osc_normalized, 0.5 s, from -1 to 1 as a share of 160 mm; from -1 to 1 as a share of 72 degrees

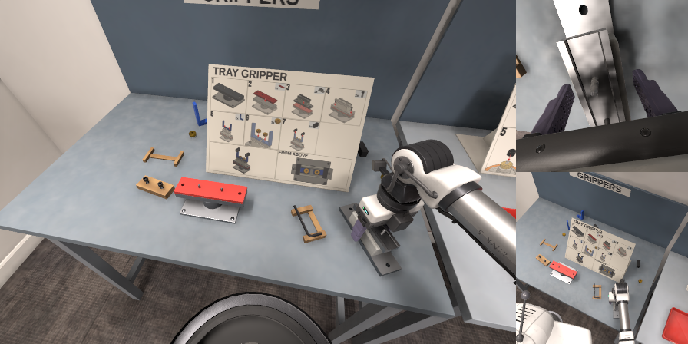R 497 -287 35, -1 0 -100, 20 -98 0, 72. Base. Camera 249 -5 527, 67 -5 -74, -7 -100 0

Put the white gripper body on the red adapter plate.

[0.000, 0.000, 0.000, 0.000, 0.000, 0.000, 0.28, 0.000, 0.000, 0.000]
